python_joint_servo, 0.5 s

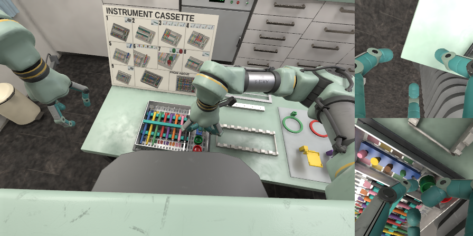R joints 71 26 -84 126 -147 121 62, 358 -70 46, 0 0 -100, -99 10 0, 10, tips 0 -1 147, 17 10 108, -17 9 108. L joints 105 71 -104 130 -119 105 -22, 357 331 143, -1 0 -100, 67 -74 0, 69, tips 0 43 147, 37 -21 147, -37 -21 147. Torso joints 421. Base. Head 2 59. Camera 93 4 556, 51 2 -86, 3 -100 0
right.servo_j([1.238, 0.450, -1.466, 2.200, -2.574, 2.120, 1.090])
right.gripper.move(0.010)
right.move_thumb(0.000, -0.001, 0.147)
right.move_index(0.017, 0.010, 0.108)
right.move_middle(-0.017, 0.009, 0.108)
left.servo_j([1.841, 1.234, -1.821, 2.275, -2.077, 1.837, -0.385])
left.gripper.move(0.069)
left.move_thumb(0.000, 0.043, 0.147)
left.move_index(0.037, -0.021, 0.147)
left.move_middle(-0.037, -0.021, 0.147)
torso.move(0.421)
base.move(0.000, 0.000, 0.000)
head.move(0.031, 1.028)

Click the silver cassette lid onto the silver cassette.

right.servo_j([1.255, 0.454, -1.455, 2.178, -2.553, 2.119, 1.067])
right.move_thumb(0.000, 0.000, 0.147)
right.move_index(0.017, 0.009, 0.108)
right.move_middle(-0.017, 0.010, 0.109)
left.move_thumb(0.000, 0.042, 0.147)
head.move(0.029, 1.026)
